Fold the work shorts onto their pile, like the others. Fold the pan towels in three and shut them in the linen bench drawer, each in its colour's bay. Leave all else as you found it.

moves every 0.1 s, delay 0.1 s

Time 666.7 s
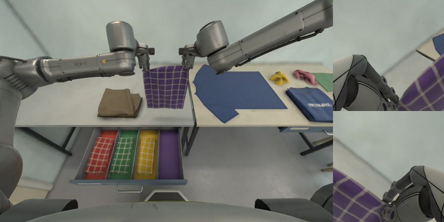C551 R528584387494598517487483598000t519553631i527566637m506556637r489551632e605498316 L479585386504598518493518402000t517460635i525445636m506447636r489448631e392553319 E500552

Lt502478492
Lt502478492
Lt502478492
Lt502478492
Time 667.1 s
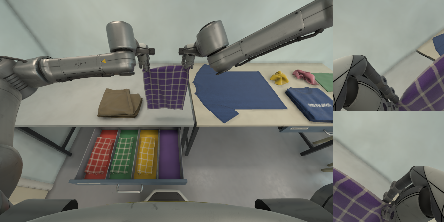C551 R528584387494598517487483598000t519553631i527566637m506556637r489551632e605498316 L479585386504598518493518402000t517460635i525445636m506447636r489448631e392553319 E500552

Lt502478492
Lt502478492
Lt502478492
R500499500 L500499499t502478492
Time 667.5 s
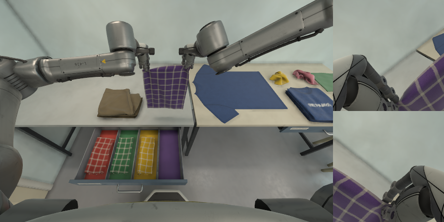C551 R528584387494598517487483598000t519553631i527566637m506556637r489551632e605498316 L479585386504598518493518402000t517460635i525445636m506447636r489448631e392553319 E500552

R500499503 L500500503501500500500t502478492
R500500507501500500500 L500500508t502478492
R500501513502500500500 L500501513502500500500t502478492
R500501518503500500500 L500501519503500500500t502478492
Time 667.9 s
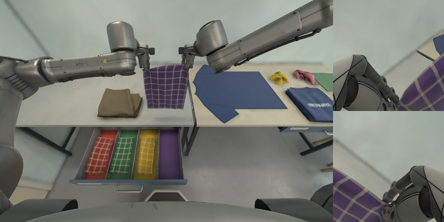C551 R528585389494598517487482598000t519553631i527566637m506556637r489551632e605499317 L479585388504598518492519402000t517460635i525445636m506447636r489448631e392554319 E500552

R500502522504500501500 L499502523503500500500t502478492
R500502525504500501500e493514511 L499502525504499500500t502478492
R501503526504500500500e491512511 L500503525504500499500t502478492
R501504525504500500500e492514511 L500503525504500499500t502478492
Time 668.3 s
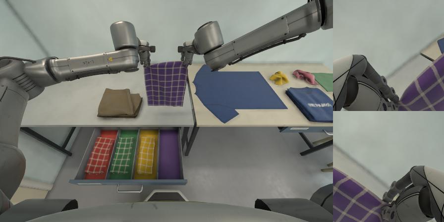C551 R527586400493597522487478597000t519553631i527566637m506556637r489551632e602504321 L479586399504597523493523403000t517460635i525445636m506447636r489448631e396556321 E500552

R500504525505500501500e493517511 L500504525505500499500t502478492
R500505525505500501500 L500504526505499500500t502478492
R501505524504500501500 L500504525504499500500t502478492
R500506524504500501500 L501504525504500499500t502478492
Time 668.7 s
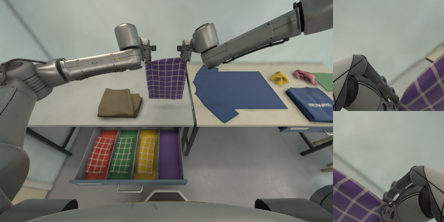C551 R527588410493596527487473595000t519553631i527566637m506556637r489551632e600508324 L478588409504596527493528404000t517460635i525445636m506447636r489448631e399558322 E500552

R500506524505500500500 L500506524505500499500t502478492e511505505
R500507523505500500500 L499506524505500500500t502478492e512506505
R500506523505500501500 L499506525505500500500t502478492e514509505
R500505525505501501500 L500506526505500499500t502478492e515509505
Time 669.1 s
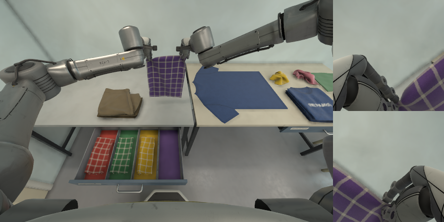C551 R527591421493595532487468594000t519553631i527566637m506556637r489551632e597516328 L478591420505595532493533406000t517460635i525445636m506447636r489448631e403560324 E500552

R500506528505500501500 L500507528505500499500t502478492
R500508530505500501500e485525511 L500508529506500499500t502478492
R501509530505500501500 L499510530506499500500t502478492
R500509530506500501500 L499510530506499500500t502478492
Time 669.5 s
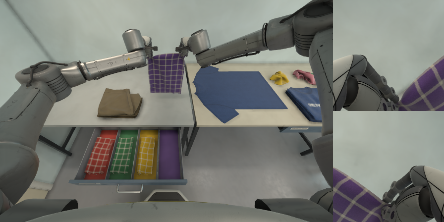C551 R526594434492592537488462592000t519553631i527566637m506556637r489551632e592524332 L478594433505592538494539408000t517460635i525445636m506447636r489448631e410564327 E500552

R500510530506500501500 L500510530506500499500t502478492
R500510530506500500500 L500510529506500499500t502478492
R500510527506500501500 L499511526506500499500t502478492
R500511522506500501500 L499511522506500500500t502478492
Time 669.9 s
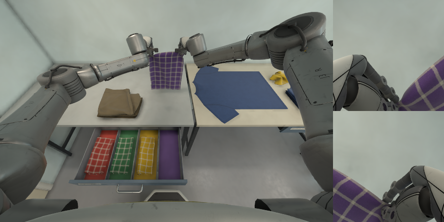C551 R526599447491590544488456589000t519553631i527566637m506556637r489551632e585537335 L478599447506589545494545411000t517460635i525445636m506447636r489448631e420568329 E500552

R500512517506500501500 L500513517506500500500t502478492
R500513511506500501500e483533503 L500514511505500499500t502478492
R501515504e488530501 L500516504504500499500t502478492
R501517497503500500500e494527499 L500516497504500500500t502478492
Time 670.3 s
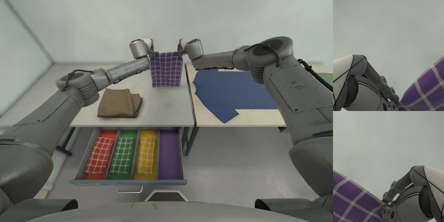C552 R526605456490586551489449585000t519553631i527566637m506556637r489551632e579552337 L477606456506586551494551414000t517460635i525445636m506447636r489448631e430575330 E500552

R500520489 L501519489t502478492
R499522484 L501522483t502478492
R500524481 L500523481t502478492e494517492
R501524480 L500523480t502478492
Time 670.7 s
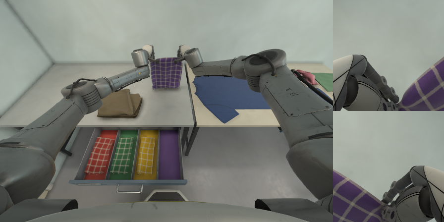C552 R526613453490585552489447584000t519553631i527566637m506556637r489551632e582557336 L478613453506584553494554416000t517460635i525445636m506447636r489448631e428581327 E500552

R501521480 L500522480t502478492
R501520480 L499521480499500500500t502478492
R500519480 L500519480t502478492
R500518479499500500500e505510497 L500518479t502478492
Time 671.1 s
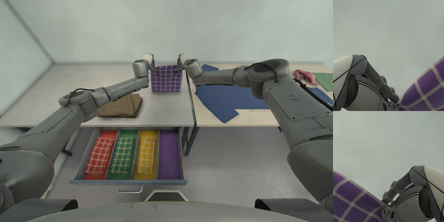C551 R526623445490585552489447584000t519553631i527566637m506556637r489551632e587563334 L478623445506585553494553416000t517460635i525445636m506447636r489448631e423588323 E500552

R500518479e505508496 L500517479499500500500t502478492
R499517479e504509496 L500517479t502478492
R499517478499500500500 L500517479t502478492
R500518477 L500517478t502478492
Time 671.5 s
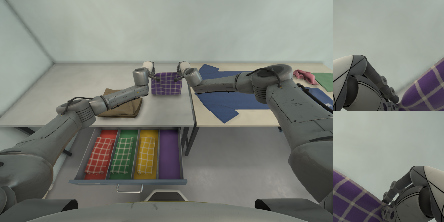C551 R526632436490585552489447584000t519553631i527566637m506556637r489551632e592567332 L478632435506585552494552415000t517460635i525445636m506447636r489448631e418596317 E500552

R501517477 L500517477499500500500t502478492e493512490
R500517477499500500500 L499517477t502478492e492511490
R499517478 L499517477t502478492e493512489
R500517477 L498518477t502478492
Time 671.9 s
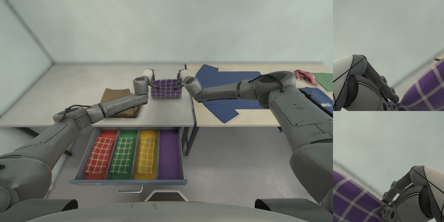C551 R526639428490586551489448585000t519553631i527566637m506556637r489551632e595570330 L478639427506585552495552415000t517460635i525445636m506447636r489448631e415600313 E500552

R500516477 L499517477499500500500t502478492
R501515477499500500500e503509496 L501516478t502478492
R501517477e503507496 L501517478t502478492
R500518477 L500518477t502478492
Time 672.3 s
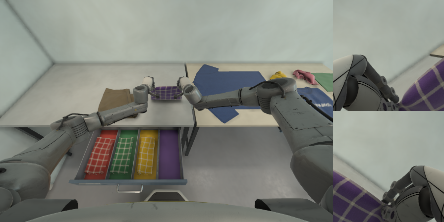C551 R527647417490586550489449585000t519553631i527566637m506556637r489551632e599575327 L478648417506586551495551414000t517460635i525445636m506447636r489448631e411607306 E500552

R500518477 L499517477t502478492
R500516477 L500516477t502478492
R500515476 L501517477499500500500t502478492e497510489
R500516476 L501517477t502478492e497509489
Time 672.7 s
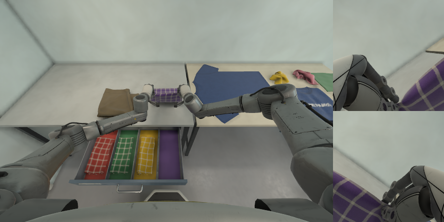C551 R527654409490586550489449586000t519553631i527566637m506556637r489551632e601580325 L478654409506586551495551414000t517460635i525445636m506447636r489448631e410612301 E500552

R500517477 L500516477t502478492e497510487
R500517477 L501515476t502478492e498511486
R501517477 L500515477t502478492e498511486
R501516477 L500516478t502478492e498510486
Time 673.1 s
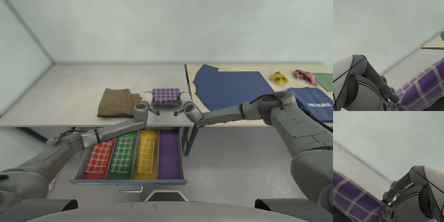C551 R527661399490586550489449586000t519553631i527566637m506556637r489551632e603585322 L479661399506586550495550414000t517460635i525445636m506447636r489448631e408616295 E500552

R501516477 L499517478t502478492e498510486
R500515478 L500516478t502478492e499510485
R500516477 L500517477t502478492e499510485
R500516477499500500500 L500517477t502478492e499509486
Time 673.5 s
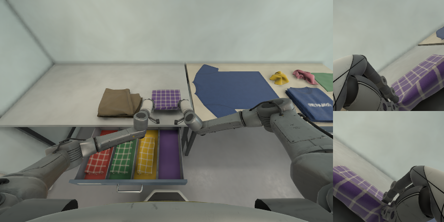C551 R528668390490586550489449586000t519553631i527566637m506556637r489551632e604590318 L479669390506586550495550414000t517460635i525445636m506447636r489448631e407621288 E500552

R500518477497500500500 L500517478498500500500t502478492
R500516480496500499500e498506497 L500517479495500500500t502478492
R500515482494500499500 L500515481494500500500t502478492
R499512485494500499500 L499512484494500501500t502478492
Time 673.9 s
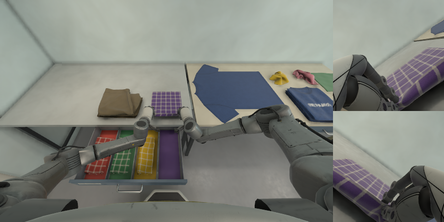C551 R528677380491588546489453588000t519553631i527566637m506556637r489551632e605595316 L479677380506588546495547412000t517460635i525445636m506447636r489448631e406625282 E500552

R499509487495500499500 L499509488496500501500t502478492
R500505491 L500505491497500500500t502478492
R501502495499500500500 L501502495t502478492
L500500498t502478492
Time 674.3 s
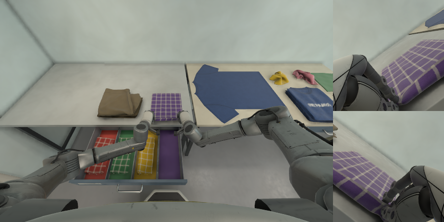C551 R528681376492591541488459590000t519553631i527566637m506556637r489551632e605596315 L479681375505591541495542409000t517460635i525445636m506447636r489448631e405625280 E500552

Lt502478492
Lt502478492
Rt497487504i498492499m501504498r500510501 Lt502479492
Rt496480504i497495498m501511498r500510500 Lt501489495i499504498m500499498r500493501
Rt495474504i497499498m501515498r500513500 Lt499504499i500489501m500490499r500483501
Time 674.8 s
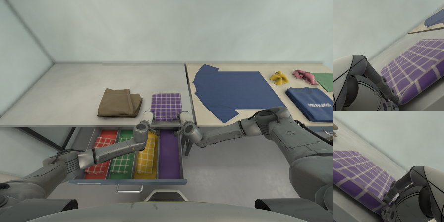C551 R528681375492591540488459590000t519553631i527566637m506556637r489553632e605596315 L479681375506591541495541409000t517460635i525445636m506447636r489448631e405625280 E500552

Rt496478501i499507498m501515498r500513500 Lt498514499i500485499m500476502r500477501
Rt498490499i501512500m500509499r500511499 Lt497517500i500481500m500480500r500486499
Rt499493500i501511501m500506501r500509499 Lt498512500i500486499m500488500r500492499
Rt499495500r500507500 Li500493500r500496499
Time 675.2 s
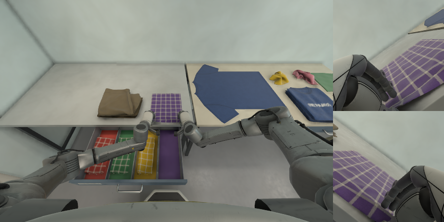C551 R528681375492591540488459590029t515527634i525571635m507574634r489571631e605596315 L479681375506591541495541409030t515473634i525428636m506425636r489427632e405625280 E500552

Rt499495500
Rt499495500i500501500r500502500
hold
Rt499495501
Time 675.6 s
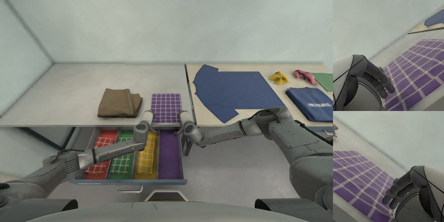C551 R528681375492591540488459590034t515526633i525575635m507576636r489577631e605596315 L479681375506591541495541409034t515474634i525424635m506424635r489423631e405625281 E500552

Lt500502501
hold
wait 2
R500499498499500500500 L501499498
R500498497 L501497496499501500500
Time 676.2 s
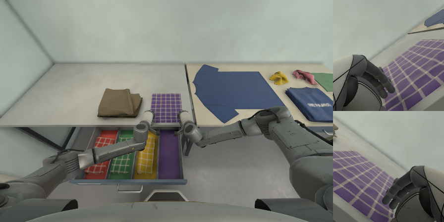C551 R528681375492591540488459591034t515526634i525576635m507576636r489577631e605596315 L479681375506591541495541409034t515474634i525424635m506424635r489423631e405625281 E500552

R500496497499500500500 L502495494498501500500
R499494496498500500500 L502493493498500501500
R499491497497500500500t500501500e501490506 L501491494497500501500t500499500
R499489497496500500500t501503500 L501488495496500500500
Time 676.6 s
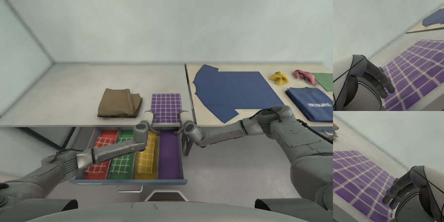C551 R528679374492592537488462592038t514522634i525576635m507576636r489577631e606595315 L480679372505592538494538408035t514476635i525424635m506424635r489423631e404625280 E500552

R499487498495500499500 L501487497495500500500
R499486498495500499500t500503500 L502487498495500501500e497490512
R500487498495500499500 L501488499496500501500e498490513
R500489498496500499500 L500489499496500501500
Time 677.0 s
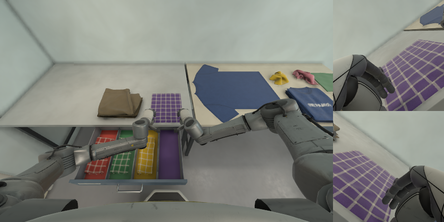C551 R528674373493595531488468594035t514525634i525576635m507576636r489577631e607589318 L481674371505595532493532406034t514475635i525424635m506424635r489423631e402622283 E500552

R500491499497500500500 L500491499497500500500
R500494499498500500500 L500493499498500500500
R500496500
hold
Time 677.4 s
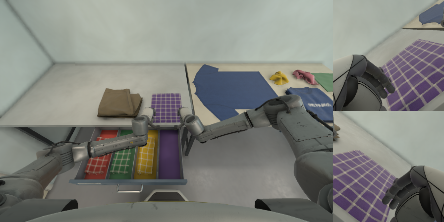C551 R528671373493596527488472595034t514526634i525576635m507576636r489577631e608585319 L480671371505596528493528404034t514475635i525424635m506424635r489423631e401619286 E500552

hold
hold
R499499501499500500500t500499500i500501500m500501500r500501500 L501498502499500500500t500501500i500499500m500499500r500499500
R498499504498500500500 L501498506498500500500
R498500509498500500500i500501500 L500499510497500500500
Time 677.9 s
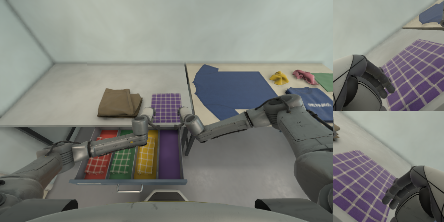C551 R527671373493596526488473596034t514526634i525576635m507576636r489577631e608585319 L481671372505596527493528404034t514475635i525424635m506424635r489423631e401619287 E500552

R499500512497500500500 L499500513496500500500
R498499515496500500500e491491509 L499500515496500499500
R498499516495500500500 L499500516495500499500
R497500516495500500500 L499500516495500500500
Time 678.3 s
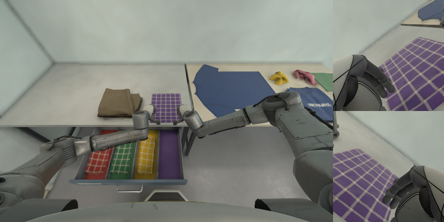C551 R526671378493597522488478597036t514525634i525577635m507577636r489577631e606583322 L480671377505597522493522403036t514475635i525423635m506423635r489422631e403617291 E500552

R497501516495501500500 L499499516495500500500
R498501515495501500500 L499501514495500500500
R498502513495500500500 L499502514495500499500e507489516
R498502513495500500500 L499503513495500499500
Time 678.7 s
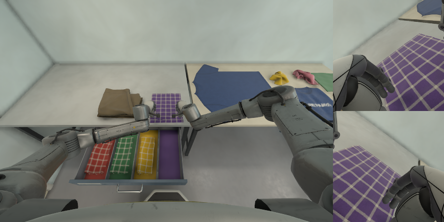C551 R525673386493599513489486598036t514525634i525577635m507577636r489577631e601579325 L480673384506599513494513401036t514475635i525423635m506423635r489422631e406612299 E500552

R498502513495500500500 L499503513495500500500
R498504512496500499500e485495508 L500503513496500500500
R498506512496500499500e483497508 L500504512496500500500
R498508511496501500500e483501506 L500508510496500500500
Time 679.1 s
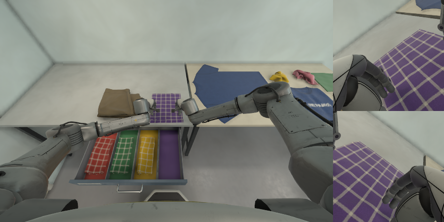C551 R524675391494600506488493599036t514525634i525577635m507577636r489577631e597578327 L480675389507600507494507400036t514475635i525423635m506423635r489422631e408609303 E500552

R499510509497501500500 L500511508496500500500
R499511505498500500500 L501511505
R501510501 L500510501
R501508499 L499509498
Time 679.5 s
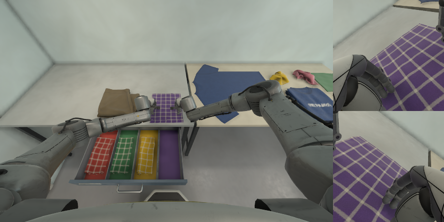C551 R524679394494600501489498599036t514525634i525577635m507577636r489577631e591579329 L480679393507600501493502400036t514475635i525423635m506423635r489422631e413609306 E500552

R501505498 L500506498
hold
hold
L500499499
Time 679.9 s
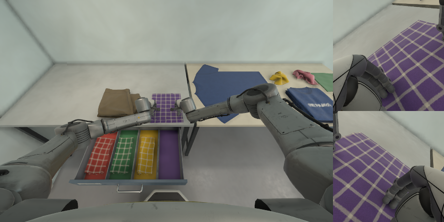C551 R524682394494600501489498599036t514525634i525577635m507577636r489577631e591581328 L480682393507600501493502400036t514475635i525423635m506423635r489422631e414610305 E500552

R500499499
hold
R500500499 L500500499
R500501499 L500501499
R500502499 L500502499
R500502499 L500502499
R500502499 L500502499
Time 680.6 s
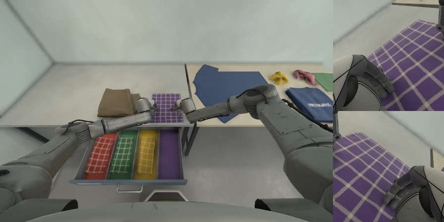C551 R524683395494600501489498599036t514525634i525577635m507577636r489577631e590582328 L480683393507600501493502400036t514475635i525423635m506423635r489422631e414610305 E500552

L500502499
Rm499500500
hold
Rt500499500 L500502499
hold
